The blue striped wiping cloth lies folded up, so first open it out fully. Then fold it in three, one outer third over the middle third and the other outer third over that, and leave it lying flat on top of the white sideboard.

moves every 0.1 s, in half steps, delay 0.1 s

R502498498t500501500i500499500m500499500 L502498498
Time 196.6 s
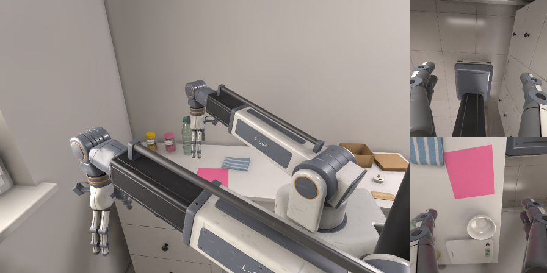C527 R486627469500600499482500402126t500425646i512574647m488574647e502570451 L433625362501600500518500598126t500575645i512426647m488426647e454568349

R510500503t500509500i500491500m500491500
R523502512500502500500t500512500i500488500m500488500
R532504519t500511500i500489500m500489500
R534506521500502500500t500508499i500490499m500490499
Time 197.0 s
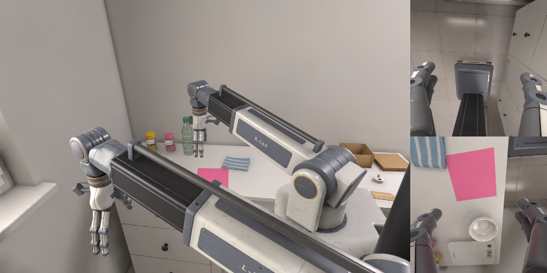C527 R489628471500600499481499402112t500435646i512564647m488564647e504571452 L433625362501600500518500598126t500575645i512426647m488426647e454568349

R534506521500502500500t500507500i500489500m500489500
R534506521502504500500t500506500i500489500m500489500
R532504519t500506500i500488500m500488500
R532504519500502500500t500507500i500489500m500489500
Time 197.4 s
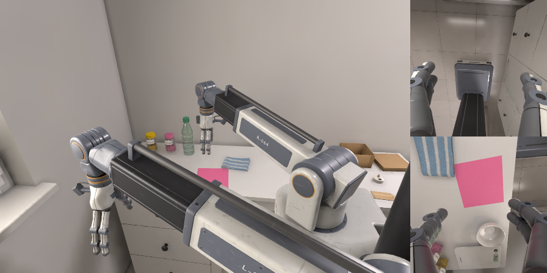C527 R496630476500600500479500402092t500443646i512552647m488552647e510572455 L433625362501600500518500598126t500575645i512426647m488426647e454568349

R534504521500502500500t500507500i500489500m500489500
R534506521t500508500i500488500m500488500
R534506519500502500500t500509500i500488500m500488500
R534506519500504500500t500509500i500488500m500488500
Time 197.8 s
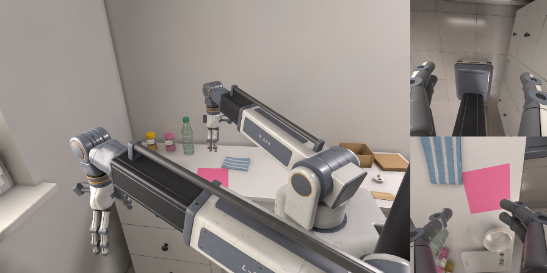C527 R504632481500600499478499402067t500453646i512537647m488537647e517574460 L433625362501600500518500598126t500575645i512426647m488426647e454568349

R534506521t500509500i500488500m500488500
R532506521502502500500t500509500i500488500m500488500
R534504519502502500500t500512500i500489500m500489500
R534504519t500512500i500494500m500494500
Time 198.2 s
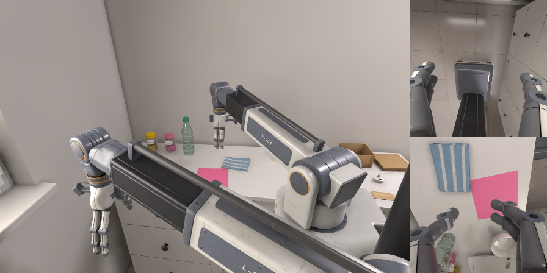C527 R510633485500600500476500403046t500462646i512525647m488525647e521575463 L433625362501600500518500598126t500575645i512426647m488426647e454568349

R534504521500502500500t500512500i500496500m500496500
R532506521500504500500t500510500
R532506519t500508498i500492498m500492498
R534504519502502500500t500504500i500499500m500499500
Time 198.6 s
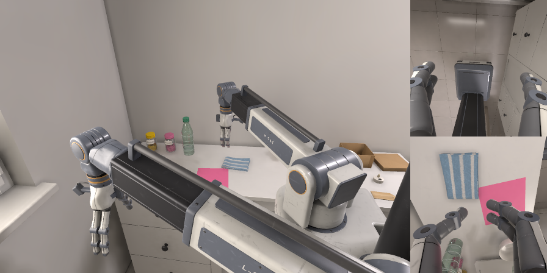C527 R518635490500600500474500403025t500477646i512519647m488519647e528577467 L433625362501600500518500598126t500575645i512426647m488426647e454568349

R534504519502502500500t500508497i500495498m500495498
R534506519500502500500t500502501i500503501m500503501
R534506521500502500500
R532506521500504500500t500498501i500503501m500503501
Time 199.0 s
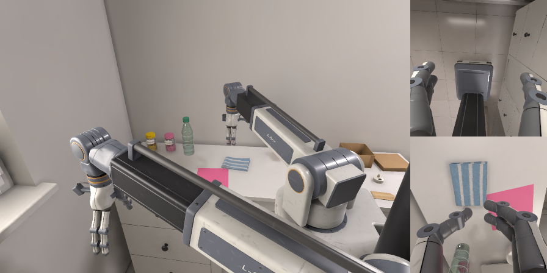C527 R524637494500600500473500404018t500481645i512517646m488517646e532578470 L433625362501600500518500598126t500575645i512426647m488426647e454568349

R532504519
R532504519
R526502513502502500500
R513500505
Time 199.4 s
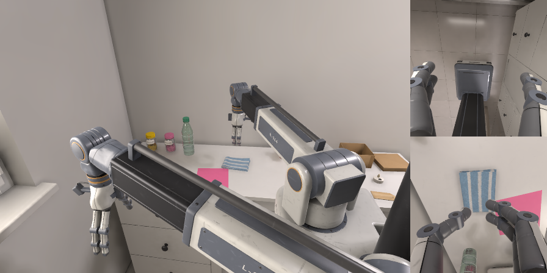C527 R531638498500600500471500404022t500480645i512519647m488519647e538579474 L433625362501600500518500598126t500575645i512426647m488426647e454568349

R504498500
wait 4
R502494496
hold
hold
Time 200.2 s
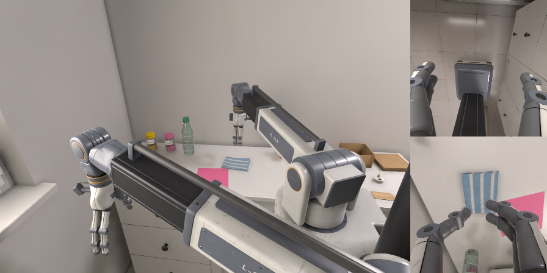C527 R532638499500600500471500404022t500480645i512519647m488519647e539579474 L433625362501600500518500598126t500575645i512426647m488426647e454568349

R502500498
R508518497
R518538496
R524552496500498500500
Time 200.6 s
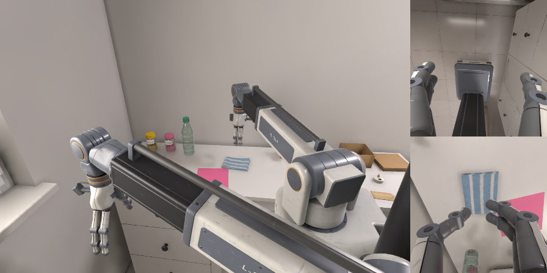C527 R532640499500600501471500404022t500480645i512519647m488519647e539581474 L433625362501600500518500598126t500575645i512426647m488426647e454568349

R524556496
R522554496500498500500
R520546496
R514526497
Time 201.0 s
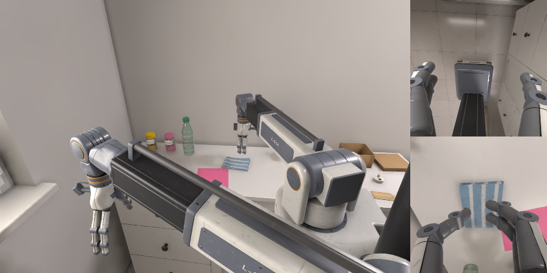C527 R537652498500600500472500404022t500480645i512519647m488519647e543591473 L433625362501600500518500598126t500575645i512426647m488426647e454568349

hold
R500498498
hold
hold
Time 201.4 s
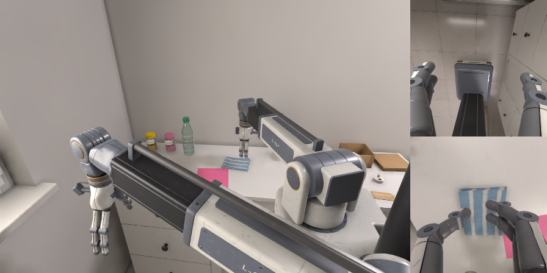C527 R539656498500600500472500404022t500480645i512519647m488519647e545594473 L433625362501600500518500598126t500575645i512426647m488426647e454568349

hold
R502514500
R500534500
R500544500
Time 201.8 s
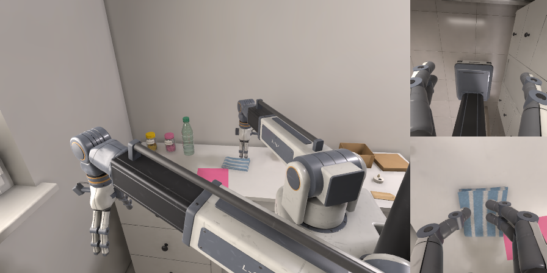C527 R539660498500600500472500404022t500480645i512519647m488519647e545597473 L433625362501600500518500598126t500575645i512426647m488426647e454568349

R500544500
R500540500
R500532500
R500518500
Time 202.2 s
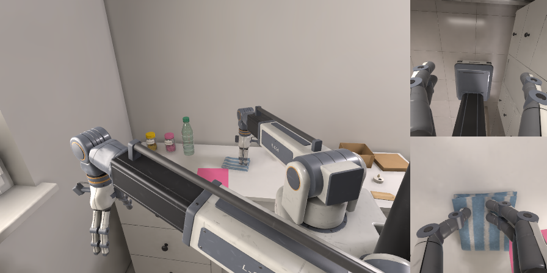C527 R538668498500600500472500404022t500480645i512518646m488518647e544603474 L433625362501600500518500598126t500575645i512426647m488426647e454568349

Ri500501501
Rm500501500
Ri500502502
R502510500m500502501
R502506500t500501500m500501500
R502502500t500505498i500498500m500497499
Rt500509497i500495499m500493498
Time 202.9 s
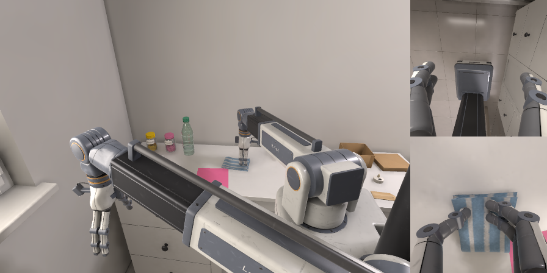C527 R538668498500600500472500404021t500480645i512518646m488518646e544603474 L433625362501600500518500598126t500575645i512426647m488426647e454568349

R500502500t500510497i500494498m500492498
Rt500506498m500494499
Rt500502500i500498500m500498500
Rt500499502i500500502
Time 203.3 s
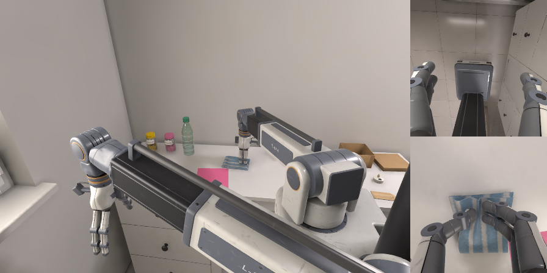C527 R538668498500600500472500404006t500489642i512512644m488511644e544604474 L433625362501600500518500598126t500575645i512426647m488426647e454568349

Rt500497502i500502502m500502501
Rt500500501i500500502m500500501
Rt500504499i500498500m500497500
Ri500497500
Rt500504499i500497500m500496499
Rt500503499i500497500m500497499
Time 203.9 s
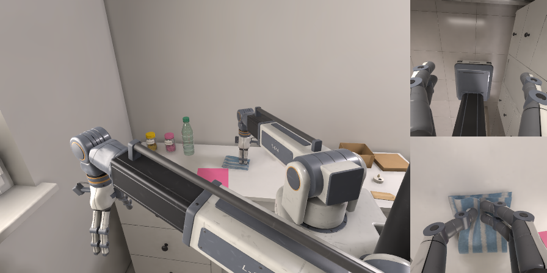C527 R538668498500600500472500404002t500491643i512510644m488510645e544604474 L433625362501600500518500598126t500575645i512426647m488426647e454568349

Rm500497499
Rt500502499i500498500
hold
Rt500503499m500498500
R498484498500502500500
R494464501
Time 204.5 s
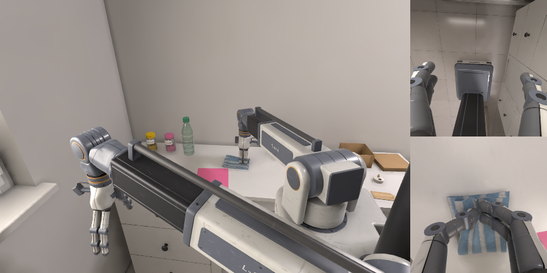C527 R538668498500600500472500404000t500492643i512508644m488508645e544603474 L433625362501600500518500598126t500575645i512426647m488426647e454568349

R490450501i500498500m500497499
R490448501
R494462501
R498482500
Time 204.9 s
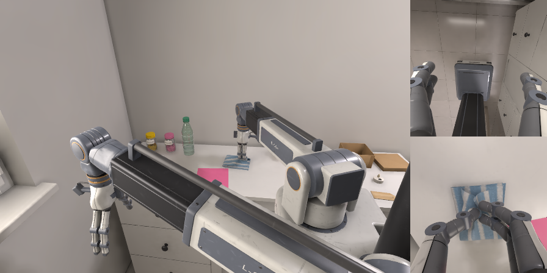C527 R536660499500600500471500404000t500493643i512508645m488507645e543597474 L433625362501600500518500598126t500575645i512426647m488426647e454568349

Rt500503499
hold
hold
R500480498i500498499
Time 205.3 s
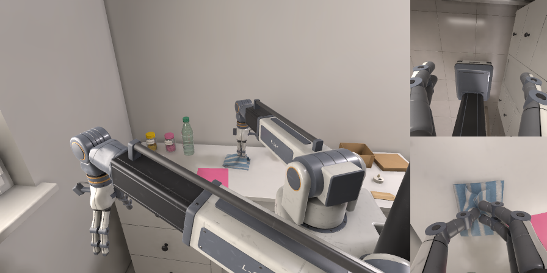C527 R536658499500600500471500404000t500493643i512508645m488507645e542595474 L433625362501600500518500598126t500575645i512426647m488426647e454568349

R496458498
R492434499
R490414499
R492404499
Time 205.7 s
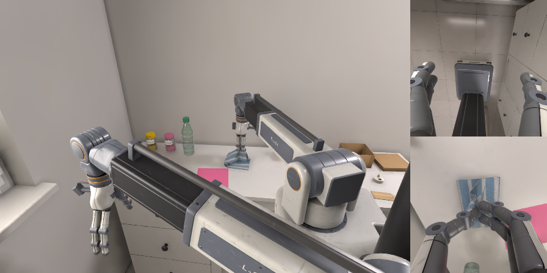C527 R535648499500600500471500404000t500493643i512508645m488507645e542589474 L433625362501600500518500598126t500575645i512426647m488426647e454568349

R496400498
R502400498
R508400495
R525408489
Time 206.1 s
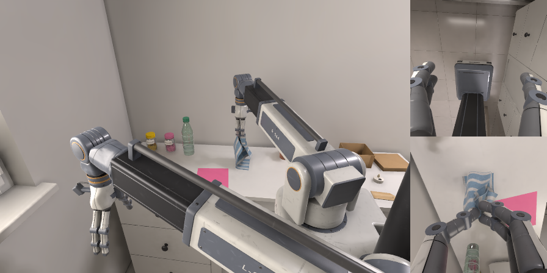C527 R534627499500600500471500404000t500493643i512508645m488507645e541572475 L433625362501600500518500598126t500575645i512426647m488426647e454568349

R543418486500498500500
R564440479
R580466474500496500500
R580484474
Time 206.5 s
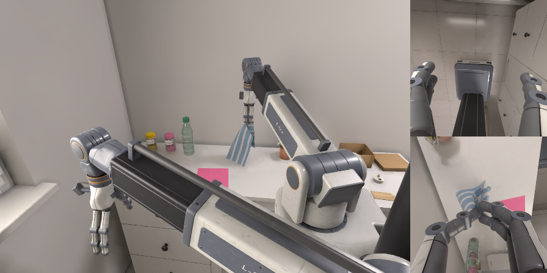C527 R545612496500600500472500404000t500493643i512508645m488507645e548559473 L433625362501600500518500598126t500575645i512426647m488426647e454568349

R564492477
R541494486
R517496492500498498500
hold
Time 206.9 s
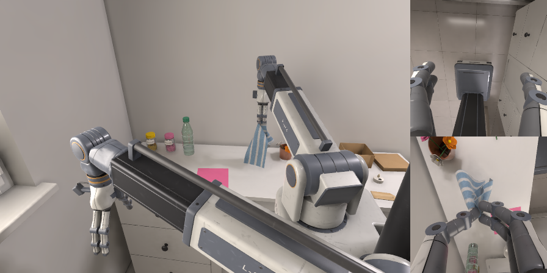C527 R556611492499600500473500404000t500493643i512508645m488507645e559557468 L433625362501600500518500598126t500575645i512426647m488426647e454568349

hold
hold
hold
hold
